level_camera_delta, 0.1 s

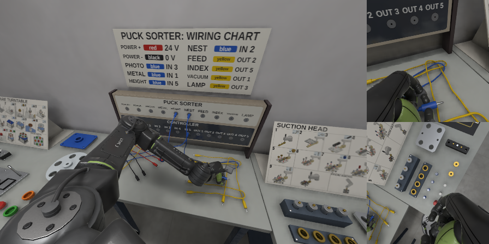R 433 276 3, -73 49 48, 57 82 4, 14, tips 17 27 106, 17 67 108, 7 43 74, -10 40 66, -21 40 59. L 192 579 350, 51 85 -12, -23 0 -97, 1, tips 18 -34 106, 19 -56 108, 6 -45 63, -10 -42 57, -22 -41 51. Base. Head 36 35. Camera 605, 0 57 82, 100 0 0

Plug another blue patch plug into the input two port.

R500500500500500500501t500499500i500500500m500500499r500500500l500500500 L494482493495494500499t501492496i501508496m500500500r500498499l500499500 B500500500
